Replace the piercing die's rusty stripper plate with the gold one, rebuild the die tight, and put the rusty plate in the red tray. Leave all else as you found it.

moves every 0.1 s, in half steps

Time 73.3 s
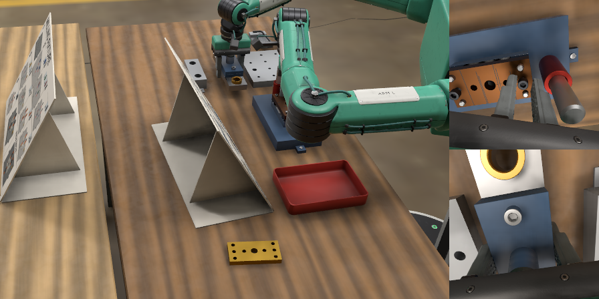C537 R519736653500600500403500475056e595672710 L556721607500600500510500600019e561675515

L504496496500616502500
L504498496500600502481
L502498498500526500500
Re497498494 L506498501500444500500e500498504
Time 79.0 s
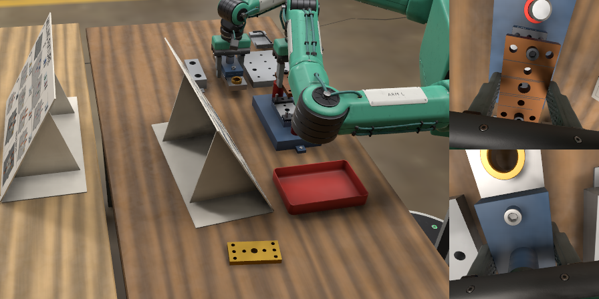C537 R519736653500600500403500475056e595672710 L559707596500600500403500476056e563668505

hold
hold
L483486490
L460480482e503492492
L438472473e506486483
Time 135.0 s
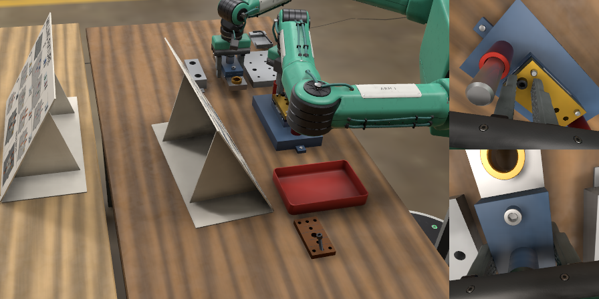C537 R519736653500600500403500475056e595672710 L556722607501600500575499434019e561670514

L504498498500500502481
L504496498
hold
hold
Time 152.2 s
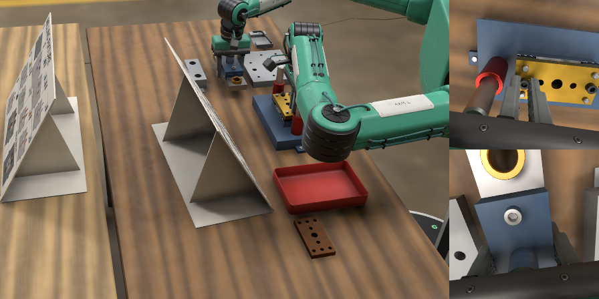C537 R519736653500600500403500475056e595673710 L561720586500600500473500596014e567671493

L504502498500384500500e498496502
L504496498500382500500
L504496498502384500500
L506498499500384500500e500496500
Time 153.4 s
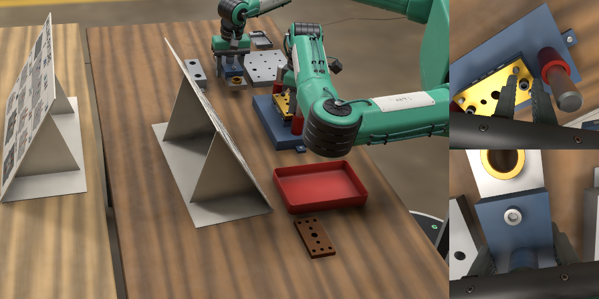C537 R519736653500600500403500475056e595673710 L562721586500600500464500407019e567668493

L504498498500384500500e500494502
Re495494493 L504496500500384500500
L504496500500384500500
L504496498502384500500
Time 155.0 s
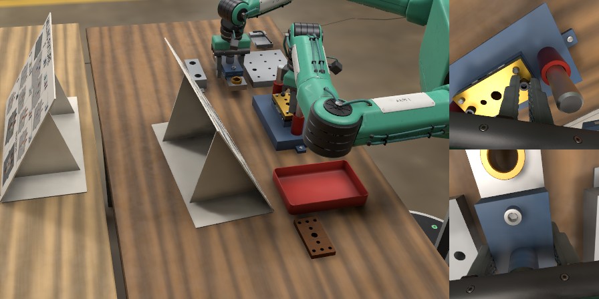C537 R519736653500600500403500475056e595673710 L562721586500600500445500416012e567667493

Re495490493 L504496498500616502500
L504498498498616500500
L504498500498616500500
L506496501498616502500
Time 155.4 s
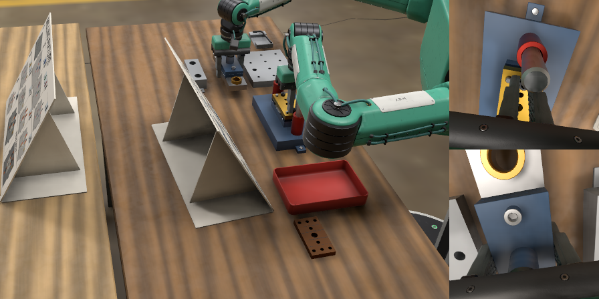C537 R519736653500600500403500475056e595672710 L561721585500600500401500484012e567668493

L506496501500616502500
L506496501500616500500
L506498499500616500500
L506498499500616500500
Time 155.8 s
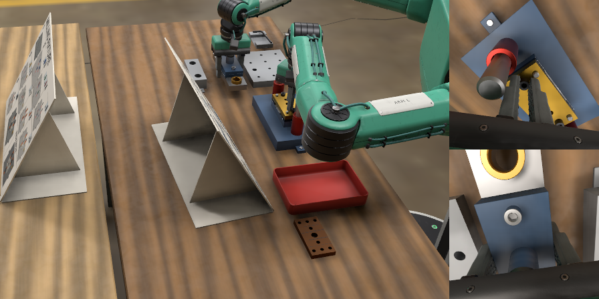C537 R519736653500600500403500475056e595672710 L561721586500600500416500554012e567671493

L506496499500616500500e500504502
L506496499500616500500
L506496499498618500500
L506496499498618502500e497506506
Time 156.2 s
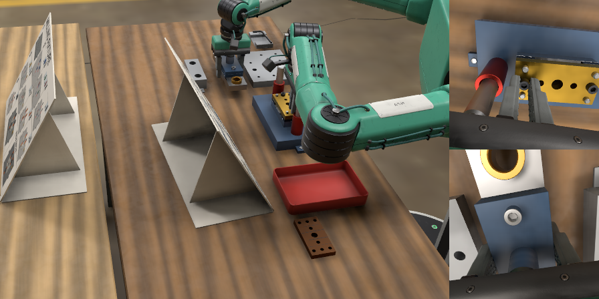C537 R519736653500600500403500475056e595673710 L561721586500600500494500600012e567672493

L506496499500616502500
L506496499500616500500
Re495498493 L506496499498616500500e500504502
L506496499498608500500
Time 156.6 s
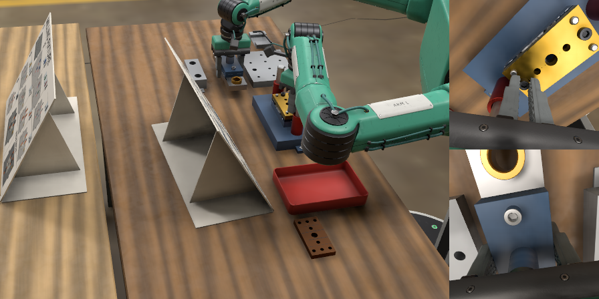C537 R519736653500600500403500475056e595672710 L561721586500600500570500571012e567672493

L506496499500570500500
L506498499500528500500
hold
hold
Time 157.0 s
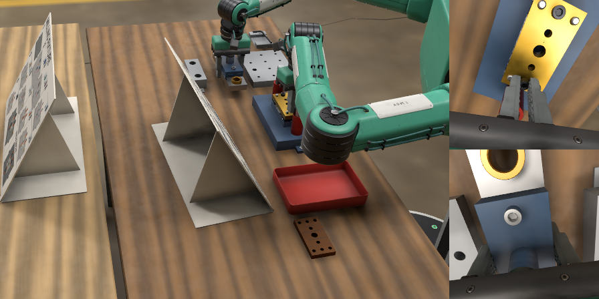C537 R519736653500600500403500475056e595672710 L561721586500600500589500546011e567673493

L506498497500452500514
Re497500494 L506498497500406498508e500496502
L504498498500386498500
L502498500500386500500
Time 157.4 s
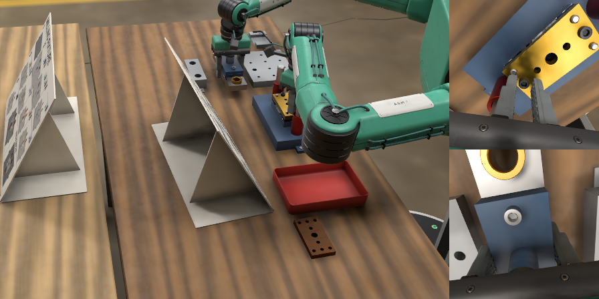C537 R519736653500600500403500475056e595673710 L562721586500600500554500584019e567672493

Re495498493 L504498498500386500500e500498502
L504498498502384500500
L504496498502384500500
L502496500500386500500e498498502
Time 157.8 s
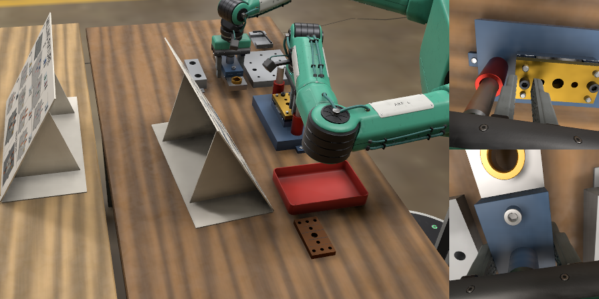C537 R519736653500600500403500475056e595673710 L562721586500600500485500599019e567672493

L504496498500386500500
L504498498500386500500e502494502
L504500498500386500500
L502496498500386500500
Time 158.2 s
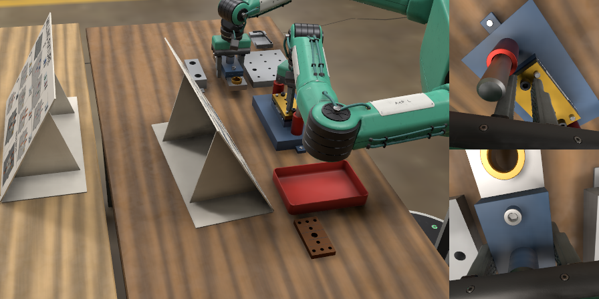C537 R519736653500600500403500475056e595673710 L562721586500600500417500556019e567670493

L502494500502384500500
L502496498500382500500e500490502
L504504500500380500500
L504498498500382500500
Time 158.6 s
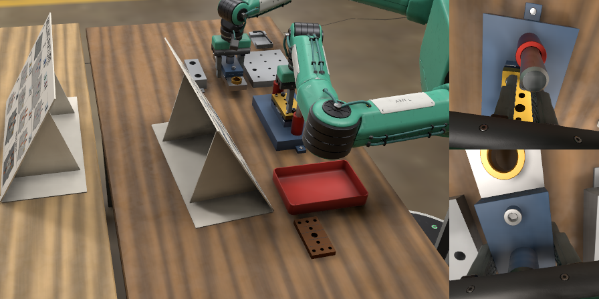C537 R519736653500600500403500475056e595673710 L562721586500600500405500468019e567669493

L504498498502382500500
L502498498502384500500
L502498500500384500500e500492500
Re495492493 L504498500500384500500
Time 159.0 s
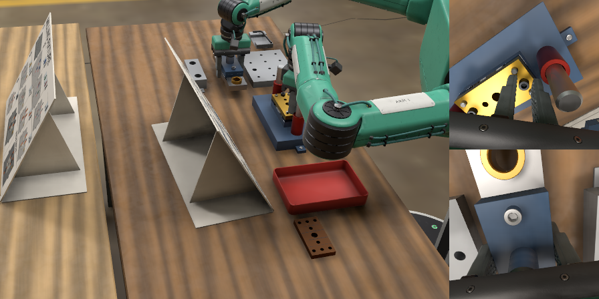C537 R519736653500600500403500475056e595673710 L562721586500600500460500408019e567668493

L504496498500384500500e500492502
L504494498502386502500
L504500498502386500500
L502494500502386500500
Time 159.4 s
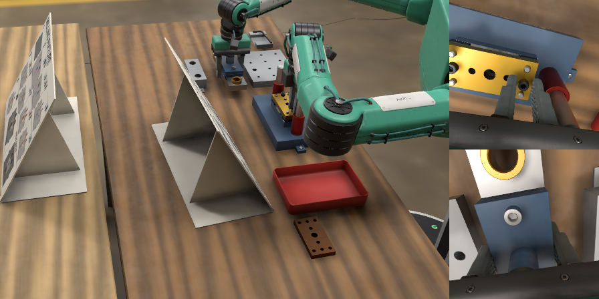C537 R519736653500600500403500475056e595673710 L562721586500600500541500409019e567667493

L504498498500386500500
L504498498500400500481e500492500
L504498498500476500500
L504496498500562500500
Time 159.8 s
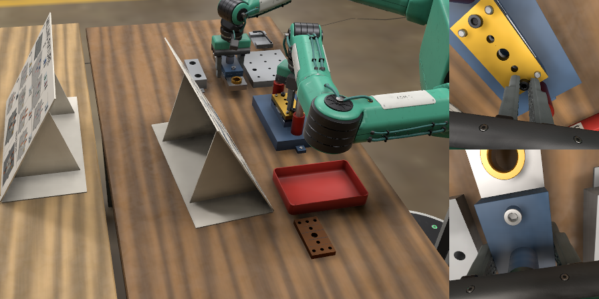C537 R519736653500600500403500475056e595673710 L561721586500600500584500446012e567666493

L504496496500608500500
L504496498500616500500e498508502
L504496498500616502500
L504496498500618502500
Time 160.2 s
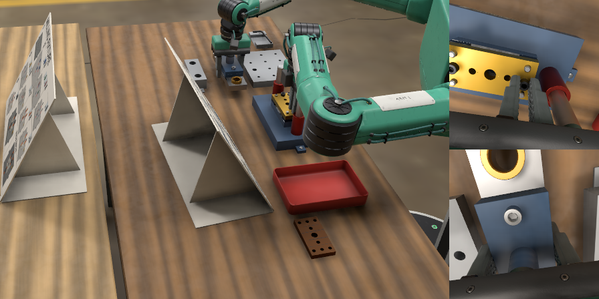C537 R519736653500600500403500475056e595672710 L562721586500600500520500402011e567667493

L504496498500616500500
L504496498498616500500e498506502
L504496498498616502500
L504496498500616502500
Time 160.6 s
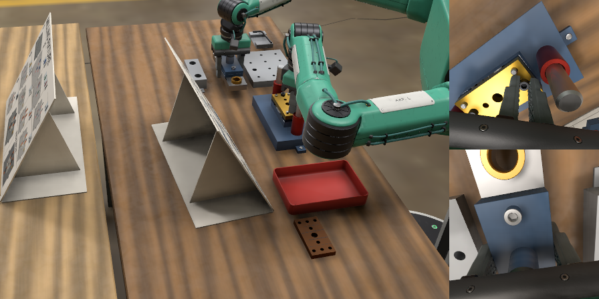C537 R519736653500600500403500475056e595672710 L562721586500600500441500419012e567669493

L504496498500616500500e500504502
L506498499498618500500
L506498499498616500500
L506498499498618500500
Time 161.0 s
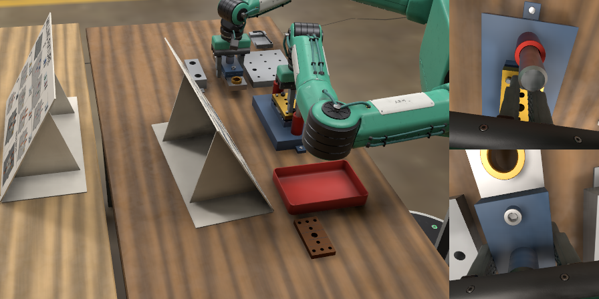C537 R519736653500600500403500475056e595673710 L561721586500600500401500490011e567670493

L506498499500618500500e500504500
Re495494493 L506498499500616500500
L506498499500616502500e500506502
Re495492493 L506498499500616502500
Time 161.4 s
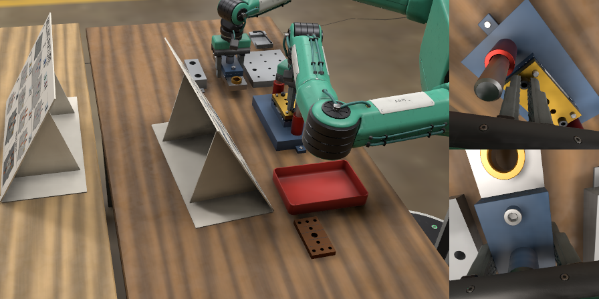C537 R519736653500600500403500475056e595673710 L561721586500600500426500567011e567669493

L506498499498616500500
L506498499498616500500
L506498499500616500500
L506498499500616500500
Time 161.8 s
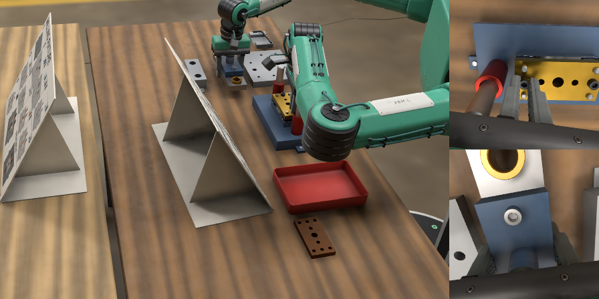C537 R519736653500600500403500475056e595672710 L561721586500600500500500600011e567671493

L506498499500616500500
L506498499500616500500
L506496499500616500500
L506496499500608502500e498504504
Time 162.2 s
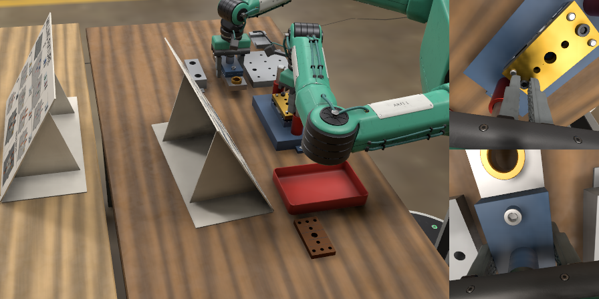C537 R519736653500600500403500475056e595672710 L561721586500600500574500567011e567673493

L506498499500572502500
hold
hold
hold
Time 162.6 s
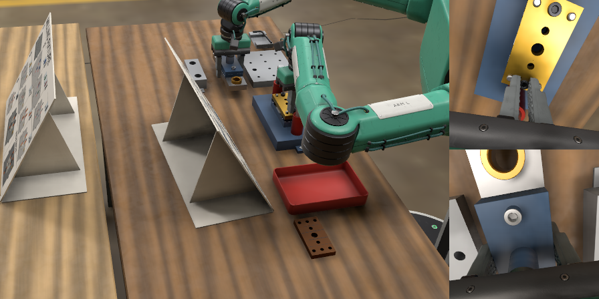C537 R519736653500600500403500475056e595672710 L561721586500600500591500541011e567673493

L506498499500454498514
Re497496494 L506498499500408498508e498498504
L504498498500386500500
L502498500500384500500
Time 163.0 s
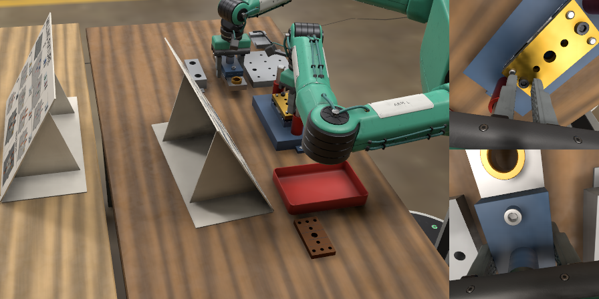C537 R519736653500600500403500475056e595672710 L562721586500600500559500581018e567672493

Re496498496 L504498500500384500500e500498502
L504498498500386500500
L504496498500386500500
L502494498502384500500e500498502
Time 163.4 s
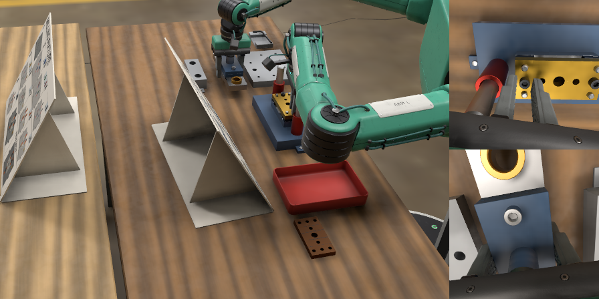C537 R519736653500600500403500475056e595672710 L562721586500600500491500600019e567672493

L504496498502386500500
L504498498500386500500e500492502
L504500498500386500500
L502496500500384500500
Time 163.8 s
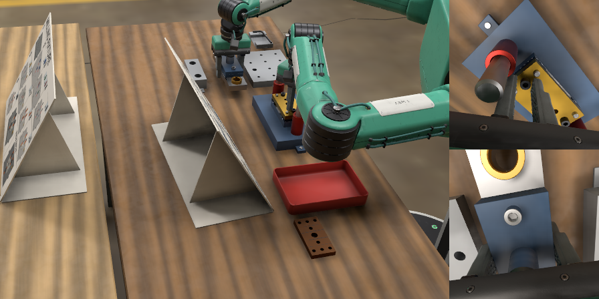C537 R519736653500600500403500475056e595673710 L562721586500600500415500552019e567670493

L504496500500384500500
L504498500500386500500e498498502
L504498498502386500500
L504498498502386500500e502494500
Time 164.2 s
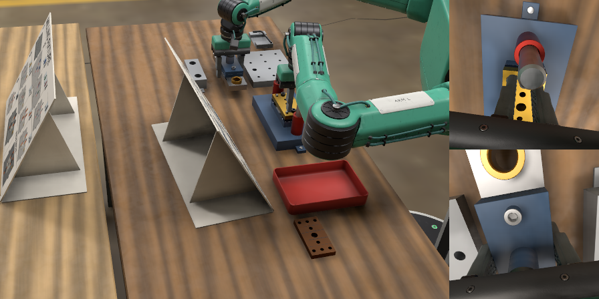C537 R519736653500600500403500475056e595671710 L562721586500600500404500472019e567669493

L504500498500386500500
L502498500500384500500
L502498500502384500500
L504498498502386500500e500494500
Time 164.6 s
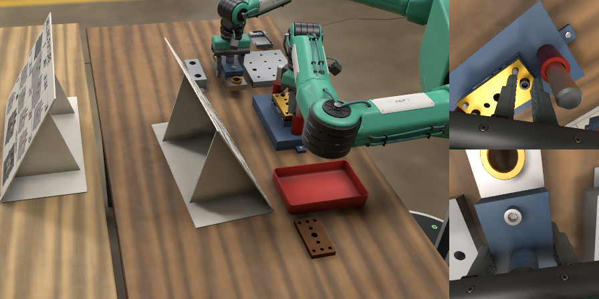C537 R519736653500600500403500475056e595673710 L562721586500600500456500410019e567669493

L504498498502386500500
L504496498500386500500
L504498498500386500500e500494500
L502496498500386500500
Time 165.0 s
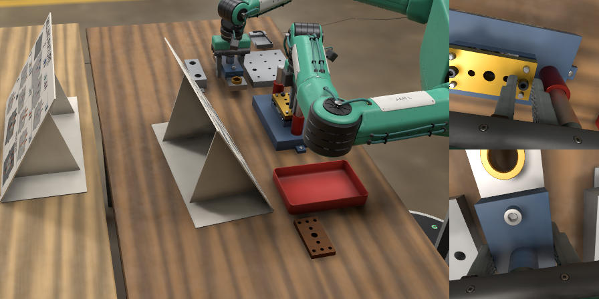C537 R519736653500600500403500475056e595672710 L562721586500600500526500403019e567667493

L504496498502384500500
L504496498502400500481
L504498498500478500500
L502498500500562502500e497504506
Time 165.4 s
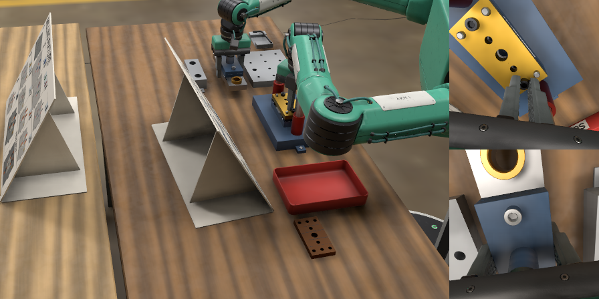C537 R519736653500600500403500475056e595672710 L561721586500600500581500441011e567667493

L504498498500606502500
L504498498500616500500
L504498498498618500500e498510502
L504498498498618500500
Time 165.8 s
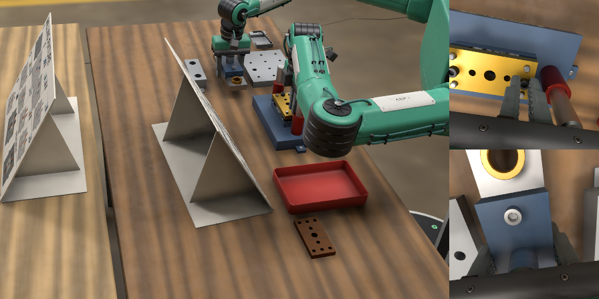C537 R519736653500600500403500475056e595672710 L562721586500600500514500401011e567668493

L504498498500616500500
L504498498500616500500e500502500
L504498498500616502500
L504498498500616502500
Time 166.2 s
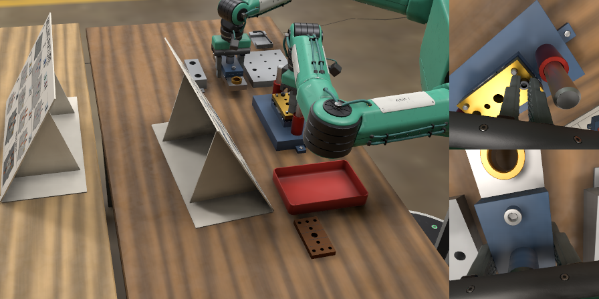C537 R519736653500600500403500475056e595672710 L561721586500600500436500423011e567668493

L506498499498616502500
L506498499498618500500
L506498499498616500500e497506506
L506498499500616500500
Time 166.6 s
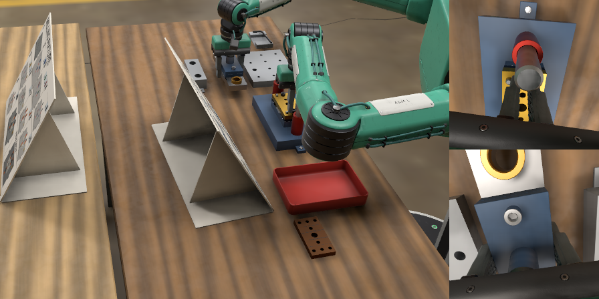C537 R519736653500600500403500475056e595672710 L561721586500600500400500496010e567670493

L506498499500616500500
L506498499498616502500e498506504
L506498499498616502500
L506498499500616500500
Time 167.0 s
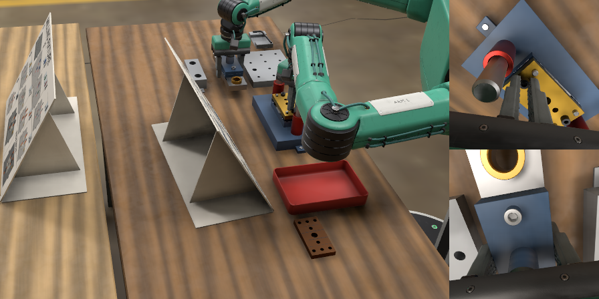C537 R519736653500600500403500475056e595671710 L561721586500600500430500571010e567671493

L504498498500616500500
Re497496494 L504498498500616500500e500504502
L504498498500616500500
L504498498500616500500
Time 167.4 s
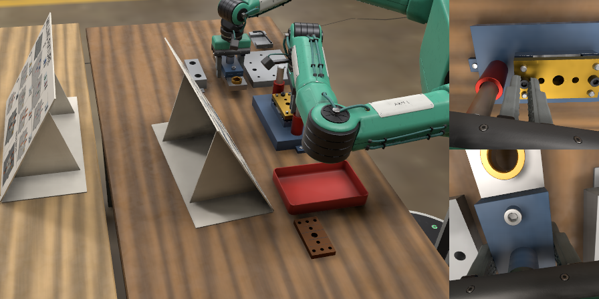C537 R519736653500600500403500475056e595671710 L561721586500600500506500600010e567672493

L504498498500616502500e498506502
Re495506493 L504496498500616502500
L504496498500616500500e500500500
L506498499498608500500
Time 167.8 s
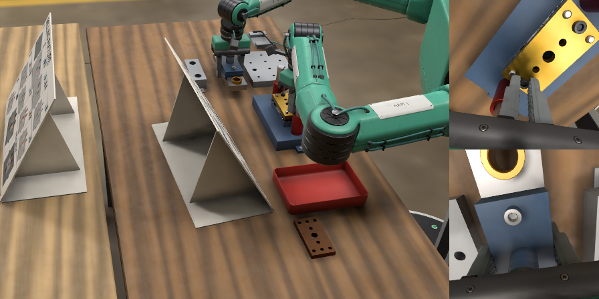C537 R519736653500600500403500475056e595672710 L561721586500600500578500563011e567672493

L506498499498570500500
L506498499500528500500
hold
hold
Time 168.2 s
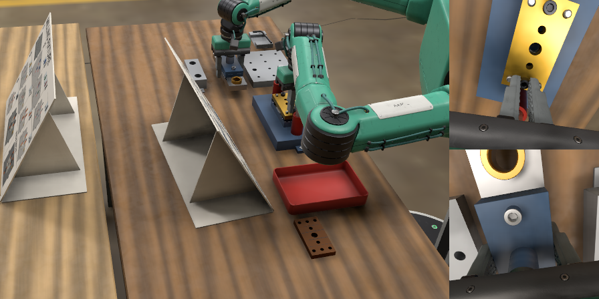C537 R519736653500600500403500475056e595672710 L561721586500600500594500535010e567672493

L506498499500454500515
L506498499500408500509
L506498499502386500500e500500502
L502498498502384500500
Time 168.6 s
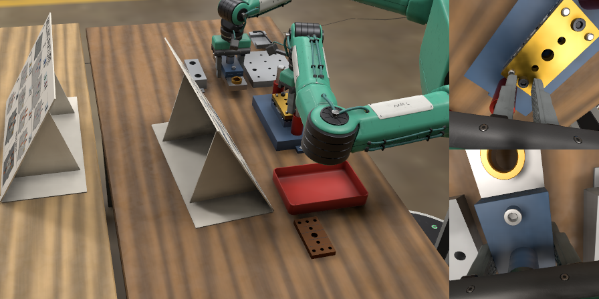C537 R519736653500600500403500475056e595672710 L562721586500600500564500577019e567672493

L502498498500384500500
L504498498500384500500e498498504
L504496500500386500500
Re497494492 L504496498502386500500e500492500
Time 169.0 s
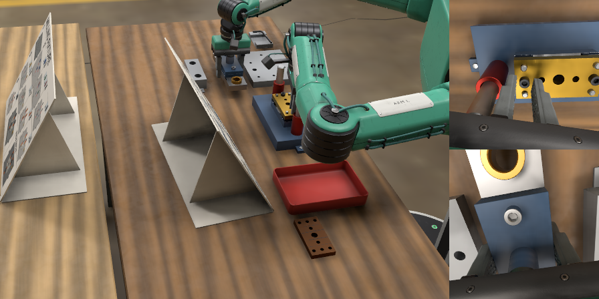C537 R519736653500600500403500475056e595671710 L562721586500600500486500599019e567672493

L504498498502386500500
L502496498502384500500
L502496500500384500500
L504498498500386500500e498494504
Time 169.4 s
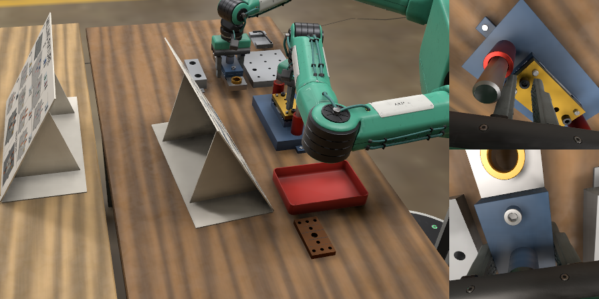C537 R519736653500600500403500475056e595671710 L562721586500600500418500557019e567671493

Re496510496 L504498498500386500500
L504498500502386500500e500492502
L504500498502386498500
L502498500500386500500
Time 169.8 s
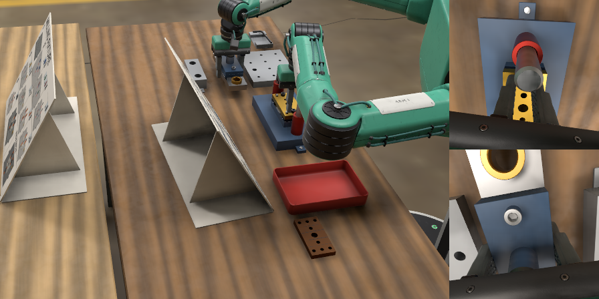C537 R519736653500600500403500475056e595673710 L562721586500600500402500478019e567669493

L504498498500384500500
L504498500500384500500e500494500
Re495490493 L504498498502386500500
L502498500502386500500e500494500
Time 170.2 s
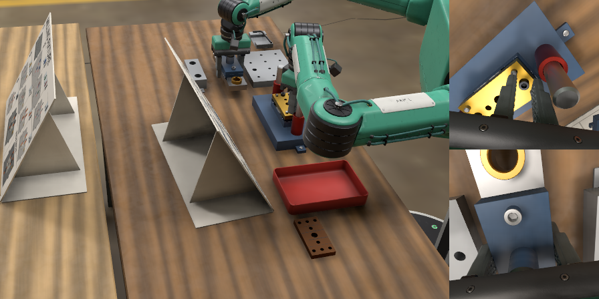C537 R519736653500600500403500475056e595673710 L562721585500600500450500413019e567667493

L502498500502386500500
L504500498500384500500
L504494498500384500500
L504496500500386500500
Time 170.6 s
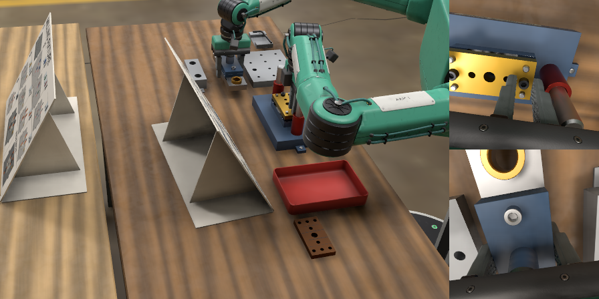C537 R519736653500600500403500475056e595673710 L562721586500600500530500405019e567667493

L504498498502386500500e500496504
L504498498502400500480
L504496498500478502500
L504498498500562500500
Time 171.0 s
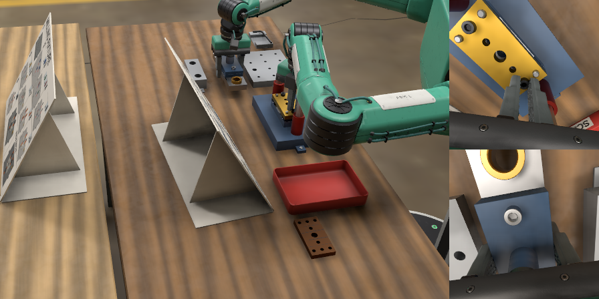C537 R519736653500600500403500475056e595672710 L561721586500600500577500436011e567667493

L504498498500608500500e500504500
L504498498500616500500
L504498498498616502500
L504498498500616502500
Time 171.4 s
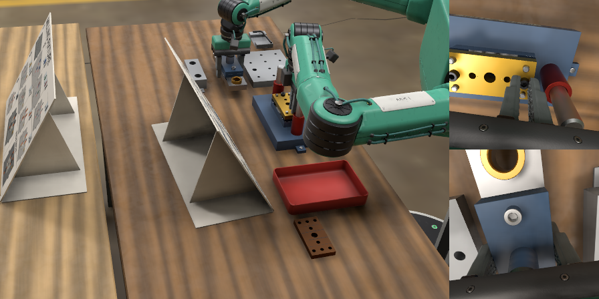C537 R519736653500600500403500475056e595673710 L562721586500600500508500400011e567668493

L504498498500616500500
L504498498500616500500e500502502
L504496498498616500500
L504496498498616502500
